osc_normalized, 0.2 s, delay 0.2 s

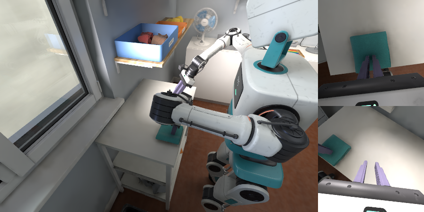R 447 -230 905, 44 24 -87, 48 -88 0, 28. L 390 -6 815, 17 0 -99, 1 -100 0, 11. Base. Camera 254 578 1545, 27 -70 -66, -94 -34 -2

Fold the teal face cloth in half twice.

[0.000, 0.000, 0.000, 0.000, 0.000, 0.000, 0.56, 0.000, 0.000, 0.000, 0.003, 0.003, 0.000, 0.89, 0.000, 0.000, 0.000]
